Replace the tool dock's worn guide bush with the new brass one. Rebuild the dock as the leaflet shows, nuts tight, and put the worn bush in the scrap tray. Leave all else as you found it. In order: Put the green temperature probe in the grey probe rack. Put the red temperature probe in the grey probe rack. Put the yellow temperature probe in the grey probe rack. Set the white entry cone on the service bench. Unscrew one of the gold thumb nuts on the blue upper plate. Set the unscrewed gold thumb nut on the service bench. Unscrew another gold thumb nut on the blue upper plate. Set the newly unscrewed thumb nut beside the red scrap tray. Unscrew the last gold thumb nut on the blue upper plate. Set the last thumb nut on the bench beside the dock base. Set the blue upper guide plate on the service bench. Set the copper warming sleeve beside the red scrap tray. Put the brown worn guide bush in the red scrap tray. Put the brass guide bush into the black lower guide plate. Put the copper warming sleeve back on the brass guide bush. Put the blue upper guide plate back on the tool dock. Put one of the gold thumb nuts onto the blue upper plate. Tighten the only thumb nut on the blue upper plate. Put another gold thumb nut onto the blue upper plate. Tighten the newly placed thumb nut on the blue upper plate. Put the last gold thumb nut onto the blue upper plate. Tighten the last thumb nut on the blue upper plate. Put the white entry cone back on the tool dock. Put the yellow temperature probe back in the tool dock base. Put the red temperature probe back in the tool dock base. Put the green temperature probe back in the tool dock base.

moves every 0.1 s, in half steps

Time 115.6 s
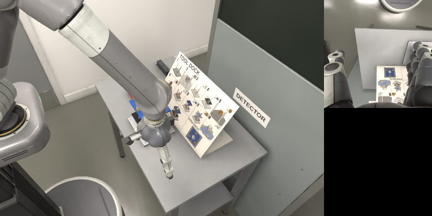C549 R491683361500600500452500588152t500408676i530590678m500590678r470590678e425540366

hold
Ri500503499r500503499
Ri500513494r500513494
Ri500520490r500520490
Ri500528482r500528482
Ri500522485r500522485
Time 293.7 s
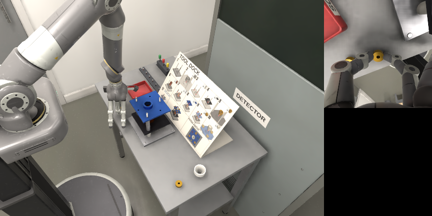C549 R442737459499600500499500400019t500478675i530625657m500521677r470627655e454575428

hold
hold
R500500500499500499500t500520492i500501499m500469486
Rt500507498m500489497
R500498500t500499500i500501500m500501500
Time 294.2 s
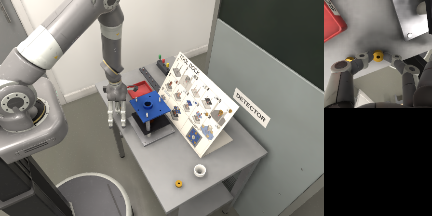C549 R442737459500600500499500400019t500478675i530625657m500521678r470627655e452575429

R501496499t500498500m500502500
R501494499t500497500m500502500
R500488500t500496500m500503500
R500478500t500486500m500512500r500499501
R500468500t500486500m500513500
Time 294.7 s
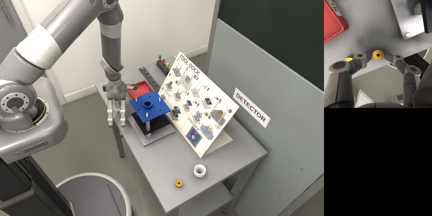C549 R443734459500600500499500400031t500472675i530625656m500527678r470626655e452572427

R503452497500502500500
R507436493500508500500r500499501
R522420485501520501500t500498500
R535408476500534503500
R549404468499546501500
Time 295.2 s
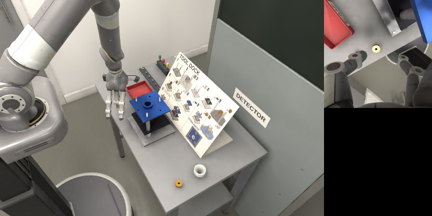C549 R447715456500600500484501401052t500461676i530625656m500537678r470625656e451558410

R556408461499556501500
R564416457499564501500
R572426451501570501500
R579434447501576501500
R582444447499580501500
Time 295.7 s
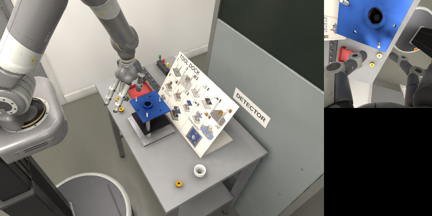C549 R465693443500600501429501430052t500461676i530625656m500537678r470625657e443544388

R577466450499574501500
R566490457500564500500
R546516470500546500500
R527534482500526500500
R512540492499510499500
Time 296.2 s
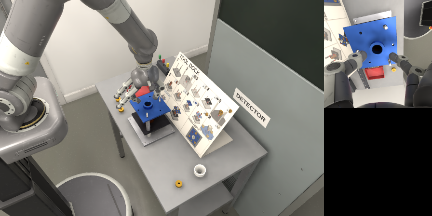C549 R480692433499600500403500474052t500461676i530625656m500537678r470625657e445545384

R503538497
R500526500
R500516500500500500500
hold
hold
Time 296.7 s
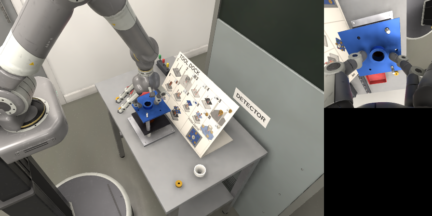C549 R481698433500600500403500475052t500461676i530625656m500537678r470625657e449548386

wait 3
R500502500
hold
hold
Rt500504500m500496500
Rm500495500
Rt500504500
Rt500504500m500495500
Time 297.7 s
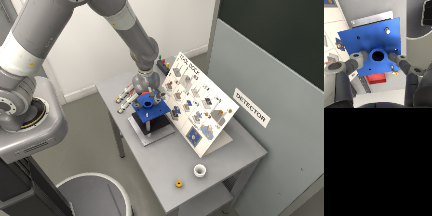C549 R481699433500600500403500475046t500464676i530625656m500534678r470625657e449549386

Rt500504500m500495500
Rt500504500m500495500
Rt500504500m500500501
Rt500500501i500499501m500499500
Rt500513496i500496504m500479493r500496504
Rt500526490i500493506m500459482r500493506
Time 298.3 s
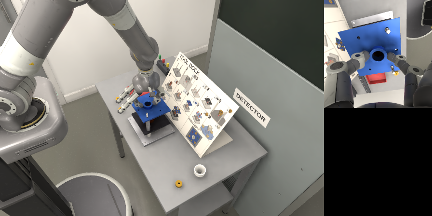C549 R481698433500600500403500475038t500468676i530625657m500530678r470625657e449548386

Rt500535484i500493506m500447471r500493506
R500496500i500492506m500449472r500492506
R500488500t500535485i500492506m500448472r500492506
R500476500i500492506r500492506
R500466500i500492505r500492505
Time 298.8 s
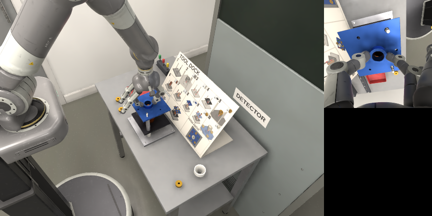C549 R481697433500600500403500475035t500470675i530613666m500528677r470613666e447547385

R500458500i500492505r500492505
R500454500i500492505r500492505
R502450496i500492505r500492505
R505446490i500493504r500492504
R508446479
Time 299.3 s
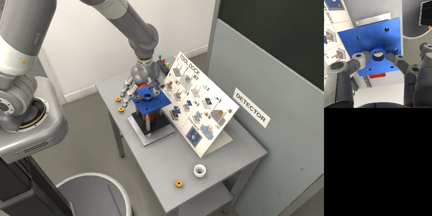C549 R481684432500600500403500475035t500470675i530601674m500528677r470601674e439541381

R512448464
R519460447i500498501r500496501
R523476434
R526496429
R528510424
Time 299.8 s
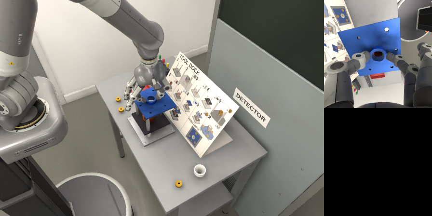C549 R486676417500600500403500475035t500470675i530598675m500528677r470594676e433537373

R526524426
R525534430e525520457
R522542436e534526457
R522548441e537528460
R519556447e539534460
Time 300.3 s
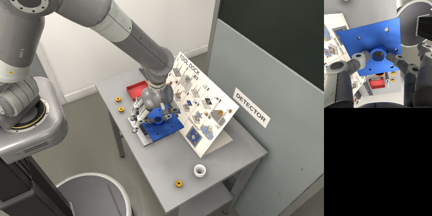C549 R493687399499600500403499475035t500470675i530598675m500528677r470594676e440543362

R516560452e542538469
R515564458e542538480
R514568462
R509572469
R509572475
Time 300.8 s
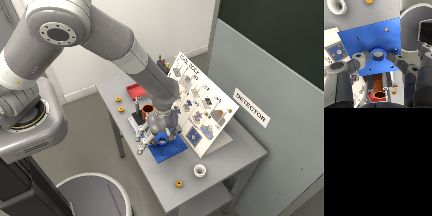C549 R497706387499600500403499475035t500470675i530598675m500528677r470594676e453555355

R508574479
R505576485
R502572490
R503564494
R502552496
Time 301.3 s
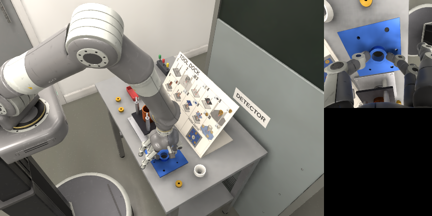C549 R498727383499600500403499475035t500470675i530598675m500528677r470594676e465569357

R501538499
R499526499
R499518501
R500510500
R500504500
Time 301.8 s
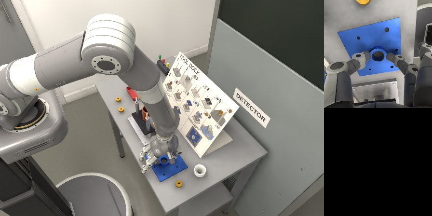C549 R499735383500600500403500475035t500470675i530598675m500528677r470594676e470574360

hold
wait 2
R499500501t500527490i500499500m500459481
R499498501t500509498m500485496
Rt500499500i500501500m500501500
R500496500t500498500i500501500m500502500
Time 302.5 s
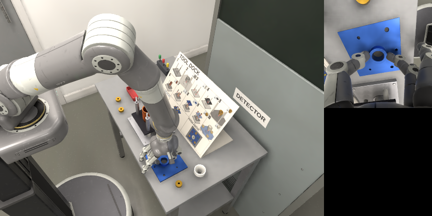C549 R498735383500600500403500475037t500469675i530597675m500530678r470594676e470574360

R500494500t500497500m500503500
R500490500t500496500m500503500
R500482500t500487500i500513492m500512500r500514493
R500472500t500489500i500519488m500510500r500520489
R493458504i500520487
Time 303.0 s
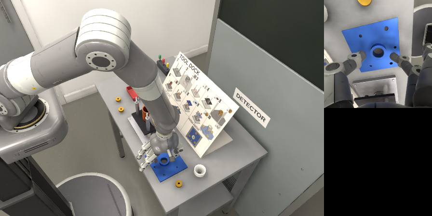C549 R498730383500600500403500475059t500458675i530612667m500541678r470609669e467571359

R481446509503500500500i500514490r500517488
R465434524507502502500i500509493
R451424538508504503500i500505495r500509493
R445424552511504503500i500504497r500505496
R443428565513506505500r500503497
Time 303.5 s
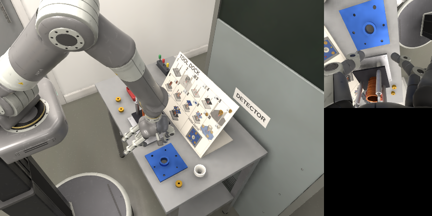C549 R487711393499600507402501478063t500456675i530623658m500542678r470623658e455556356

R450436578513506505500
R461444587515506505500r500501499
R473452597515506505500
R486462604515506505500r500501500
R498478606515504505500
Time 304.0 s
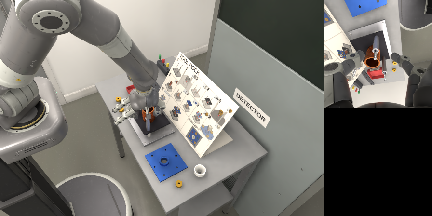C549 R479697419497598519401500484063t500456675i530624657m500542678r470625656e447549358

R508498596514504503500
R511520570510504502500
R507536543506502500500
R502542520
R501542504503500500500
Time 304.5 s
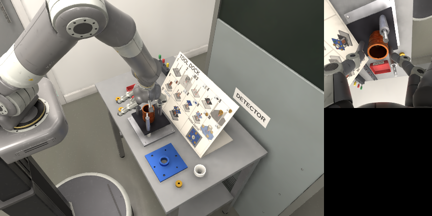C549 R480704433496597525401500486063t500456675i530624657m500542678r470625657e456556365

R501540499
R500538500
R500528500
R500518500
hold
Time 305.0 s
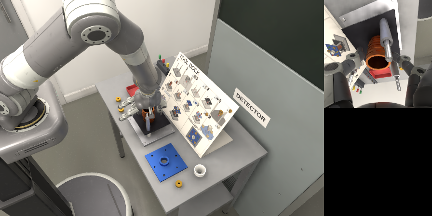C549 R481712433496597526401500486063t500456675i530624657m500542678r470625657e461561368

R500502500
hold
hold
Rt500504500m500496500
Rm500495500
Rt500504500
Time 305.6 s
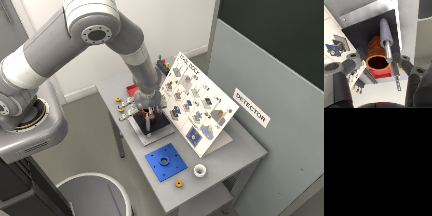C549 R481712433496597526401500486058t500458675i530624657m500540678r470625657e462561368

Rt500504500m500495500
Rt500504500m500495500
Rt500504500m500495500
Rt500504500m500501500
Rt500500501m500498499
Rt500507499i500497503m500487497r500498502
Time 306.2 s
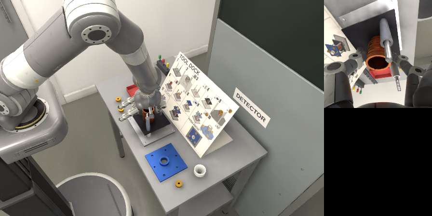C549 R481712433496597526401500486051t500462676i530624657m500537678r470625657e462561368

Rt500513497i500493506m500475493r500494505
Rt500519494m500469490r500491508
R500494500i500492506r500492507
R500488500t500520494i500492506m500470490r500492506
R500476500t500519495i500492506r500492506
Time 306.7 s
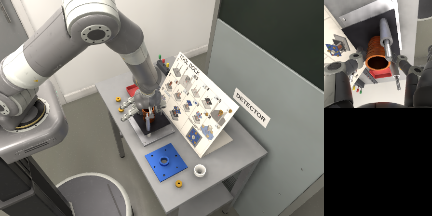C549 R481712433496597526401500486047t500464675i530615665m500534678r470615665e461561368

R500466500i500492505r500494505
R499456499i500492505
R499454499i500492505r500499500
R500450500i500492505r500497501e471472486
R500444506r500495503
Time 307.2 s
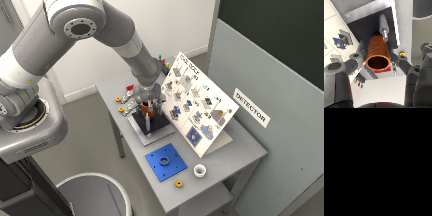C549 R481701432496597525401500486047t500464675i530603673m500534678r470607670e455554364

R498432513500498500500r500493504
R495424521500496500500r500493504
R493428537500494500500
R489440552500492500500
R482456566501490501500
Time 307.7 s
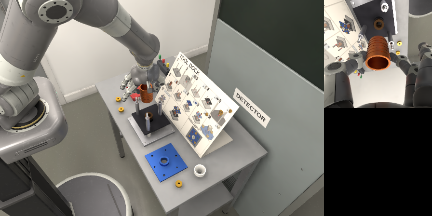C549 R479684439496597525401500483047t500464675i530600675m500534678r470599675e445546363

R478470573501488501500
R474488577500486500500
R469502578500486500500
R464512575501488501500
R462520571501488499500
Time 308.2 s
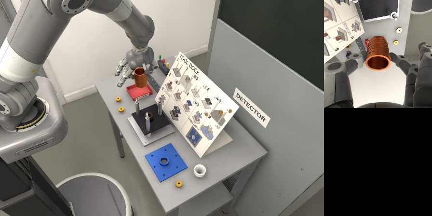C549 R471681462492597524405499470047t500464675i530600675m500534678r470599675e450549376

R460526565501488499500
R457528565501488499500
R456532561500490500500
R454536557500490500500
R453540552501488499500
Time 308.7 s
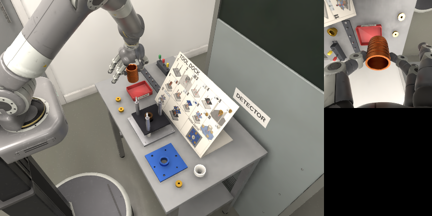C549 R459690479489597523408499460047t500464675i530600675m500534678r470599675e455555393

R452540551501488499500
R449542548501490501500
R450544547501490499500
R449546542501490499500
R448548541500492500500
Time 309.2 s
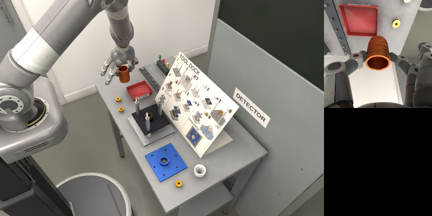C549 R445704493487597522413500451047t500464675i530600675m500534678r470599675e456564411

R449552537500492500500
R451552532501492499500
R455552528501492499500
R460552524500494500500
R474546516500496500500
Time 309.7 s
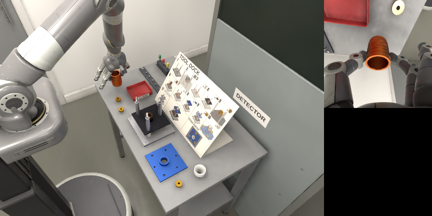C549 R432719502486597521417500445047t500464675i530600675m500534678r470599675e453574428

R486538508
R494528503
R499520499
R500512500
R500506497
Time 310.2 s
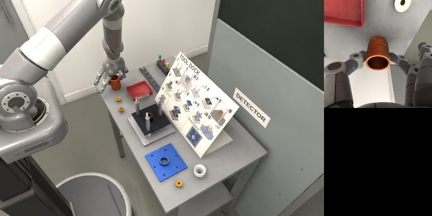C549 R431728503486597521417500444047t500464675i530600675m500534678r470599675e452580433

R500500497
R500500497
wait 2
R500500500t500510498m500484497
Rt500501500m500499500
R499498499t500498500m500501500
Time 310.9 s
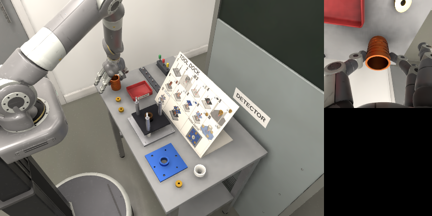C549 R431728503485597521417500444049t500462676i530600675m500535678r470599675e452580433

R499496499t500497500m500502500
R500490500t500497500m500503500
R500478500t500494500i500507496m500506500r500507496
R500458500i500514491m500506500r500515491
R503440497500498500500t500496500i500515491r500520487e494460470
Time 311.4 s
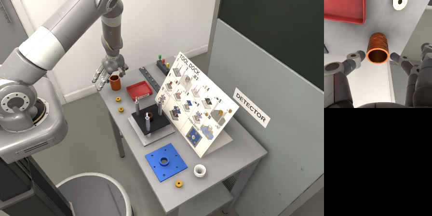C549 R430721503486597521417500444061t500456676i530608670m500541678r470608670e452576431

R510422485499498499500i500514490r500517487e494446456
R522410468494496497500i500512490r500511491e496438440
R541414445489494494500i500510492r500507494e494438432
R555426424486492491500e492444430
R563440413483492488500
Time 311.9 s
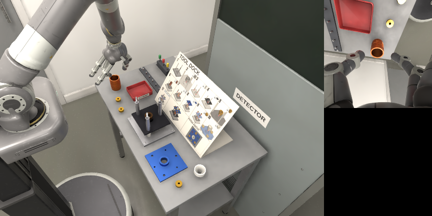C549 R441699489491599513420501439063t500456676i530624657m500542678r470624658e449560415

R566452407482492487500r500501499
R569464404481490488500
R572472402481490488500i500501499
R572480399482490487500
R572486396482490484500i500501499
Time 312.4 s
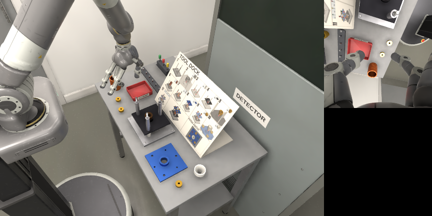C549 R460691462503600497426500432063t500456676i530624658m500542678r470624657e444548400

R574494398482490484500
R572504399482492484500
R569518404482492484500
R562528414485492484500i500502498
R543538440489494488500
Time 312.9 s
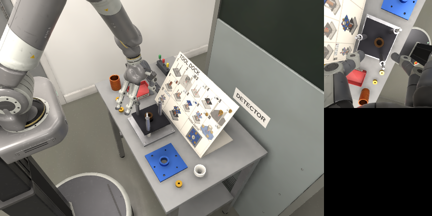C549 R478694436517597485432500426063t500456676i530623658m500542678r470624657e442545396

R524540467
R510532488497498497500
R503522497
R500512500499500499500
R500508500
